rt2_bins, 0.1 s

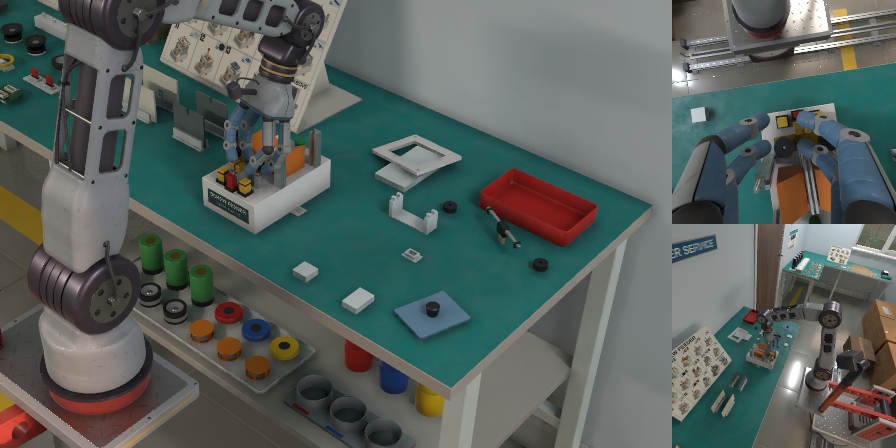R 679 7 120, -37 6 -93, 15 99 1, 29, tips 18 -23 146, 18 22 146, -18 23 147, -18 -23 146. Base. Camera -389 -1053 1100, 62 51 -59, 64 -76 2

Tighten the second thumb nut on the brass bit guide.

0 128 128 128 128 128 128 197 128 128 128 128 128 128 128 126 128 128 129 128 128 128 128
